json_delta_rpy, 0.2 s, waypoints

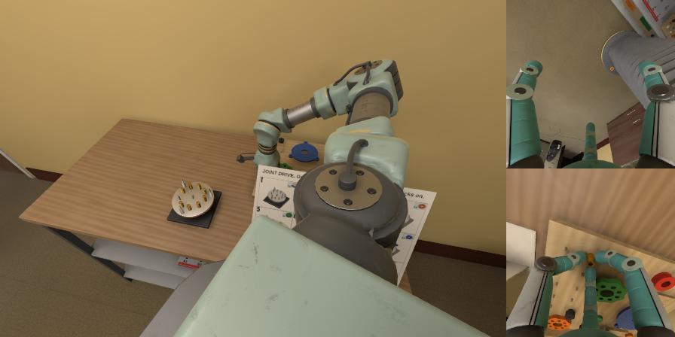R 299 -530 44, 0 0 -100, 17 -98 0, 17, tips 0 -17 146, 14 8 146, -15 8 147. L 346 291 429, 0 0 -100, 0 -100 0, 142, tips 0 82 147, 71 -41 147, -71 -41 147. Base. Head -58 48. Camera 66 -68 673, 35 -57 -74, -85 -53 0

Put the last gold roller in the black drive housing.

{"right": {"position": {"x": 1.0, "y": -0.3, "z": -0.4}, "rotation": {"roll": -0.1, "pitch": 0.0, "yaw": 0.0}, "grip": 0.07, "thumb": {"thumb_x": 0.0, "thumb_y": 4.0, "thumb_z": 0.0}, "index": {"index_x": -3.5, "index_y": -2.0, "index_z": 0.0}, "middle": {"middle_x": 4.0, "middle_y": -2.0, "middle_z": 0.0}}, "left": {"position": {"x": -0.2, "y": 0.2, "z": 0.0}, "rotation": {"roll": -0.1, "pitch": -0.1, "yaw": 0.0}}, "head": {"pan": 0.1, "tilt": 0.0}}
